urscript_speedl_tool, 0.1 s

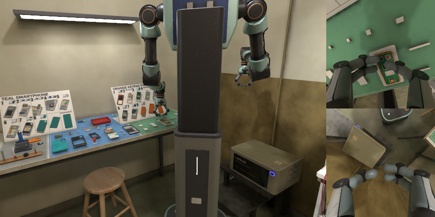R 565 245 1376, 0 100 0, -93 0 36, 13, tips 0 -15 130, 12 14 130, -12 15 131. L -29 468 1431, 0 100 0, 99 0 13, 11, tips 0 16 130, 12 -11 130, -12 -13 130. Base. Camera 511, -1 27 96, 100 3 0

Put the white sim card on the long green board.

speedl(in_tool([0.000, 0.000, 0.000, 0.00, 0.00, 0.00]), a=5) # right
rq_move(229) # right
set_thumb([0.000, 0.000, 0.000]) # right
set_index([0.000, 0.000, 0.000]) # right
set_middle([0.000, 0.000, 0.000]) # right
speedl(in_tool([-0.048, -0.092, -0.077, -0.01, 0.00, 0.53]), a=5) # left
rq_move(232) # left
set_thumb([0.000, 0.000, 0.000]) # left
set_index([0.000, -0.003, 0.010]) # left
set_middle([0.000, 0.000, 0.000]) # left
set_base([0.000, 0.000, 0.00])
